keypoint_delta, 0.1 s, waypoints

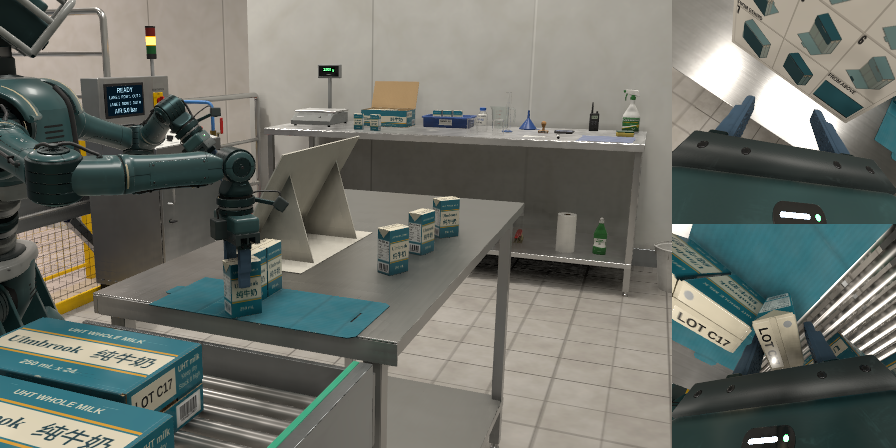R -182 396 1270, 0 100 0, 49 0 -87, 54. L -285 290 1820, 64 77 -1, -1 0 -100, 78. Base. Camera 471, 0 23 97, 100 0 0

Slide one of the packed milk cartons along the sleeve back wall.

R500499500503500494497501509 L500500500499499499499500499 B500500500
